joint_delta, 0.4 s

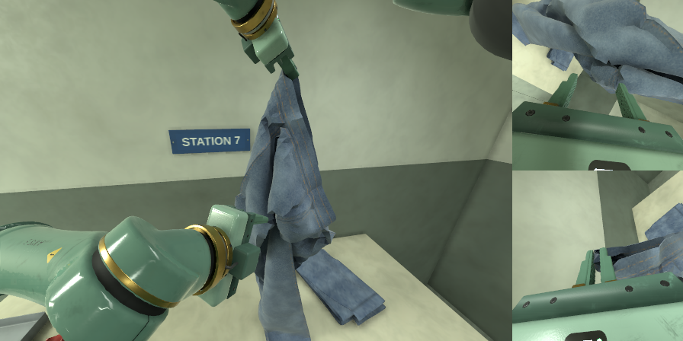R joints 153 -1 -127 57 -132 127 90, 498 -176 1796, 56 -70 -44, -67 -7 -74, 10. L joints 91 19 -74 136 76 -100 14, 352 -69 1491, 64 -59 -50, 37 -34 87, 66. Torso joints 640. Base. Head -12 20. Camera 104 -19 1720, 92 -19 -34, -20 -98 0

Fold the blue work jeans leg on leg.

R483465505487519525496496 L500500500501500499501500 B500500500 E500500
